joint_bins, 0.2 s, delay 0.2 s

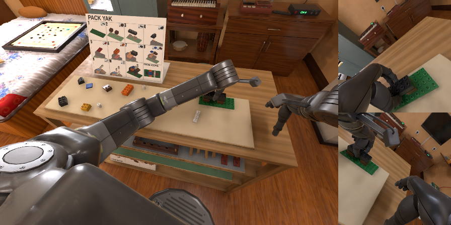R joints 99 47 -100 115 -123 63 -116, 501 -139 111, 0 0 -100, 97 24 0, 96, tips 15 -12 123, 21 106 124, 4 106 125, -13 107 122, -28 104 102. L joints 55 12 -49 90 12 -98 59, 577 73 56, 2 1 -100, -96 -27 -2, 26, tips 13 -26 124, 23 -66 125, 6 -67 125, -10 -43 56, -22 -42 51. Torso joints 252. Base. Head 28 50. Camera 96 35 532, 51 30 -81, 47 -88 -4

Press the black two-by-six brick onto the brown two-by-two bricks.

128 128 128 128 128 128 128 255 128 128 128 128 128 128 128 128 128 128 128 128 128 128 128 128 128 128 128 128 128 128 74 127 135 129 128 125 128 128 124 129 128 128 128 128 128 128 128 128 128 128 128 128
